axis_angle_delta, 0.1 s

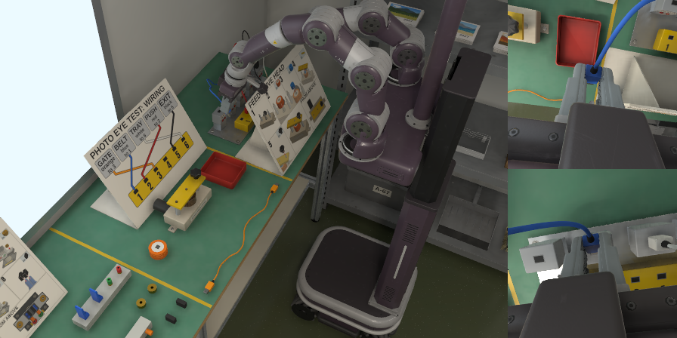R 638 -39 112, 38 0 -92, 0 -100 0, 17. L 498 205 288, 25 -1 -97, -1 -100 1, 17. Base. Camera -186 1374 1456, 31 -61 -73, -89 -46 1

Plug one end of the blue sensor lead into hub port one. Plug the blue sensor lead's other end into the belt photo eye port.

right position: -0.7 0.0 -0.7; rotation: 0.07 0.92 0.38 0.4; gripper: 0.0
left position: 0.0 0.0 0.0; rotation: -1.00 0.09 0.04 0.1; gripper: 0.0
base: 0.0 0.0 0.0
